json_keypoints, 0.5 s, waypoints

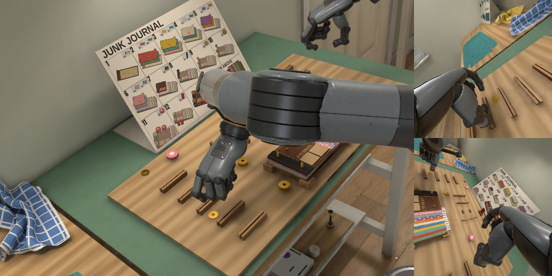R 442 -163 993, 0 0 -100, 91 42 1, 21, tips 17 21 107, 26 72 109, 6 44 75, -13 41 67. L 506 286 869, 0 2 -100, -13 -99 -2, 18, tips 17 -22 107, 26 -70 109, 6 -44 75, -13 -40 66. Base. Camera 58 865 1581, 49 -63 -61, -84 -52 -14
{"right": {"points": [441.5, -163.4, 1113.1, 423.6, -171.7, 993.0, 460.6, -154.5, 993.2], "thumb": [17.2, 20.7, 107.4], "index": [26.3, 72.0, 109.2], "middle": [5.6, 43.9, 74.7], "ring": [-13.1, 40.5, 67.0]}, "left": {"points": [506.1, 283.9, 988.7, 503.4, 267.1, 868.4, 508.3, 304.6, 869.0], "thumb": [17.4, -22.3, 107.4], "index": [26.1, -69.6, 108.6], "middle": [5.6, -43.8, 74.7], "ring": [-13.1, -40.3, 66.3]}, "base": [0.0, 0.0, 0.000]}

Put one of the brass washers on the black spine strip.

{"right": {"points": [441.3, -163.4, 1113.1, 423.4, -171.7, 993.0, 460.4, -154.4, 993.2], "thumb": [17.3, 20.5, 108.1], "index": [26.6, 72.0, 109.2], "middle": [5.6, 43.9, 74.8], "ring": [-13.5, 40.5, 67.1]}, "left": {"points": [513.9, 299.1, 957.6, 511.7, 281.9, 837.3, 517.0, 320.2, 837.9], "thumb": [17.3, -21.8, 108.0], "index": [26.2, -70.0, 108.8], "middle": [5.6, -43.8, 74.6], "ring": [-13.2, -40.3, 66.4]}}
